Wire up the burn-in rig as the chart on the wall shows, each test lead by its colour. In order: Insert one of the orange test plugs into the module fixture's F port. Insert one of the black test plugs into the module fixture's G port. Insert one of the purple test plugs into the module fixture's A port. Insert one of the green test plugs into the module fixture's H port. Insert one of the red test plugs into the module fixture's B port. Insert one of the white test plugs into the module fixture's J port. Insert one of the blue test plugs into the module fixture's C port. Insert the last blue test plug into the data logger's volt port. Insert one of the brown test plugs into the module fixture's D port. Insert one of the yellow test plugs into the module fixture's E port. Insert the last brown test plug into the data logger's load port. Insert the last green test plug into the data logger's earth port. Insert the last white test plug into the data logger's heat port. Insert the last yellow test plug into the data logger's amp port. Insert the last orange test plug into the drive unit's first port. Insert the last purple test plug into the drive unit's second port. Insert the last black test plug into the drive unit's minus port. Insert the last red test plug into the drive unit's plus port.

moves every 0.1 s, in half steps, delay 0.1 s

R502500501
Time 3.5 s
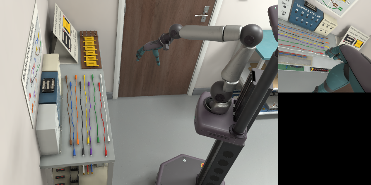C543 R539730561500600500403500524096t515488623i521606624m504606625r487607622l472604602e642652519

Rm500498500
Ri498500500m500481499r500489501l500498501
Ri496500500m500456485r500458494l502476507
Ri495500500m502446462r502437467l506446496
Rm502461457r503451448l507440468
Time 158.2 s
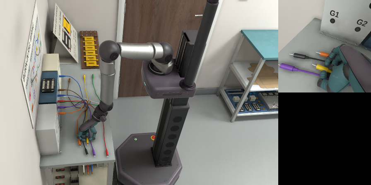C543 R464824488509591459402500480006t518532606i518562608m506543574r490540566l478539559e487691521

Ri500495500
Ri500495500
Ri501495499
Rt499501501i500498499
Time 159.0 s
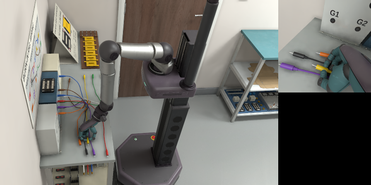C543 R464824489509591459402500480001t519533605i519555608m506543573r490540565l479539559e487691521

Rt500509496i502490494m500500497r500500497
Rm500500497r500500497l500500498
Ri501489494m500500497r500500497l501501498
R500508500
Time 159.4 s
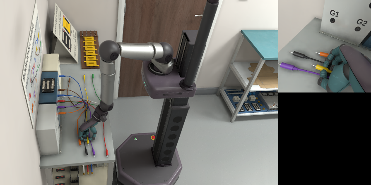C543 R464824489509591459402500480000t519534606i519555608m506543569r490540561l479539555e487691521

Rt500509496m500500497r500501498l500501498
hold
R502504497499502502500m500500497r499501498l500501498
R502490489498508499500
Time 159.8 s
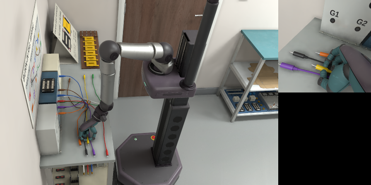C543 R464824489509591459402500480000t519534606i519555609m506544565r491540558l479541553e487691521

R504468483498516499500
R502438482498526496500t500510496m500501499r500502499l500500499
R501410496496536495500t500508496i501491495
R495390516496544492500t500505497i501493496m500501499
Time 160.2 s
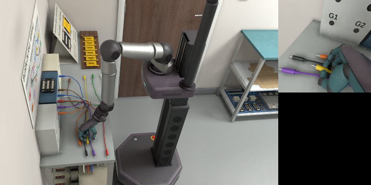C543 R464821486507590458401501486000t518534607i519555609m506544563r490541556l479541551e490688519

R488382533496548492500i501494497m500501500
R483380548496552492500t500506497i501493496e574384518
R479384561497552491500t500507496i501492495e578390523
R474394572497552491500t501508496i502491495
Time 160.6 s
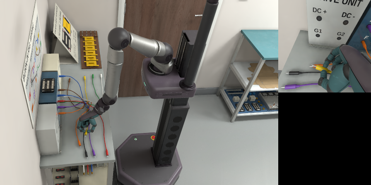C543 R462803490499589455401505511001t518534607i519555609m506545563r490543556l478541551e499671521

R471408581497552491500t501509495i502490494
R467424591497552491500t501510495i502489494
R464438598496552492500i502489493
R460454608496554492500
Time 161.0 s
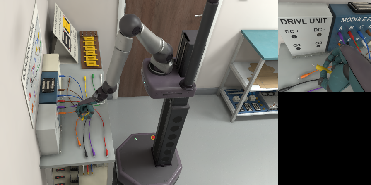C543 R457788501491589454408510538001t518534607i519555609m506545563r490543556l478541551e510656526

R456466615496554492500t500509495i500490493
R452480621497554491500t500508496i500491494
R450488627497552491500t500507496i500492495
R449496629497552491500t501505497i501494496
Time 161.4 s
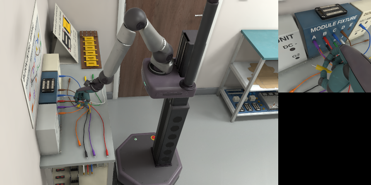C543 R450782518482588456423515563001t518534607i519555609m506545563r490543556l478541551e514652529

R449502629496552492500i501494497
R449506629496552492500l500500501
R450510627496552492500t500505498
R452516624497552491500
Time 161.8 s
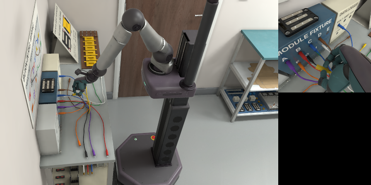C543 R442782536475588460442520579001t518534607i519555609m506545563r490543556l478541551e511654529

R450522616497552491500
R446530604497550493500
R442534584497546493500
R443536558499538494500
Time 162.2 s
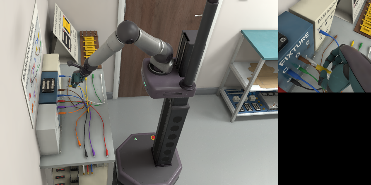C543 R433786557468589466471525592001t518534607i519555609m506545563r490543556l478541551e506666518

R449532534501528496500i501494496m500500501
R467522517t500507497i501493496
Rt501508496i502492495
Rm500500499
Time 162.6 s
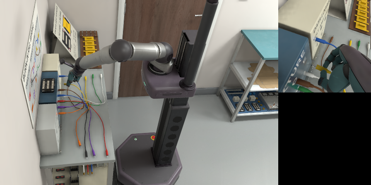C543 R425791564466589472488526596001t518534607i519555609m506545563r490543556l478541551e501682509

hold
Rt500507496l500500499
Rt500505497i500494496
R502500501499498502500l501500500
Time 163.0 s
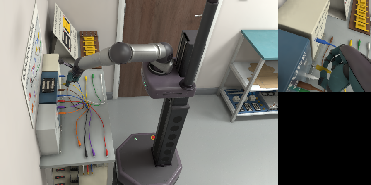C543 R424791564465590472489525596001t518534607i520555609m506545563r490543556l478541551e501684508

R499500502499496502500m500500501
R496500502498492503500i501494497
R493500503498490503500
R493500503498488503500
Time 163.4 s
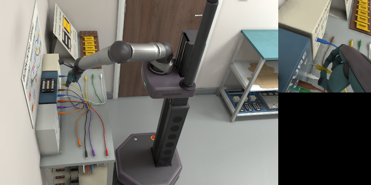C543 R423792564465589471487526596001t518534607i519555609m506545563r490543556l478541551e500683510

R492500502
R490498501
R491498499
R493500500
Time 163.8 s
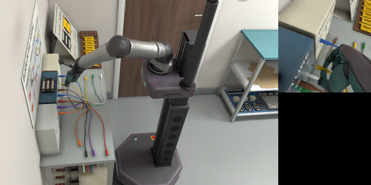C543 R422792564465588469482526595001t518534607i519555609m506545563r490543556l478541551e498680514

R494500501
R494498501
R496498502
hold
